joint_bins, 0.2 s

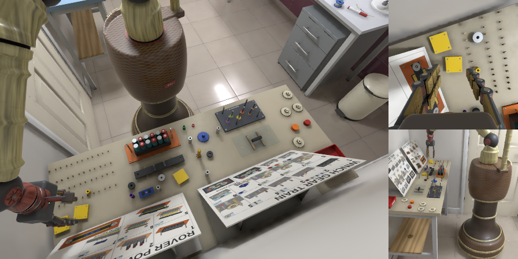R joints 48 48 19 60 0 53 69, 529 -559 86, 0 0 -100, -89 46 0, 56. Torso joints 250. Base. Camera 812 -298 774, -38 29 -88, 57 82 2

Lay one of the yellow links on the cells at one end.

128 134 130 126 128 122 128 107 128 128 128 128
